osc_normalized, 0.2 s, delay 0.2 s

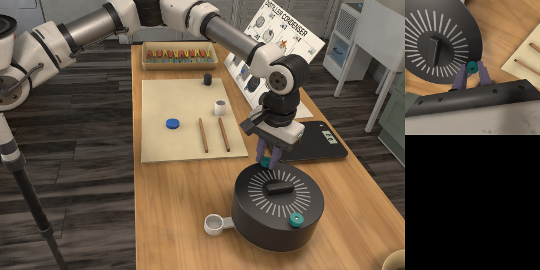R 801 -85 112, 0 0 -100, -67 74 0, 25. Base. Camera 560 -615 632, 12 77 -63, 99 -12 5

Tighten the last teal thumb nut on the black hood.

[-0.001, 0.002, -0.001, 0.000, 0.000, -0.686, 1.00, 0.000, 0.000, 0.000]
